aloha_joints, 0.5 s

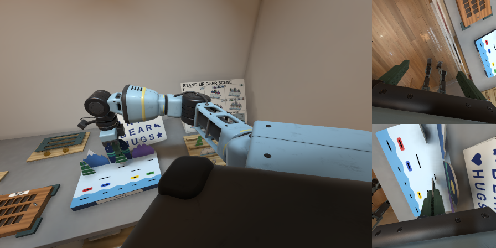R joints 101 48 -76 85 84 -96 -9, 549 -326 128, -1 1 -100, 70 -71 -1, 3. L joints 120 24 -69 87 -82 115 -114, 494 125 331, 0 0 -100, 0 -100 0, 110. Torso joints 460. Base. Head -63 34. Camera 120 -79 536, 37 -74 -56, -89 -45 0
[2.092, 0.427, -1.209, 1.511, -1.424, 2.009, -1.995, 1.00, 1.755, 0.846, -1.334, 1.489, 1.465, -1.680, -0.151, 0.02, 0.460, 0.000, 0.000, 0.000, -1.107, 0.594]

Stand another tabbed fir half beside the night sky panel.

[2.085, 0.428, -1.211, 1.511, -1.425, 2.005, -1.997, 1.00, 1.740, 0.811, -1.369, 1.429, 1.448, -1.628, -0.173, 0.00, 0.462, 0.000, 0.000, 0.000, -1.106, 0.594]
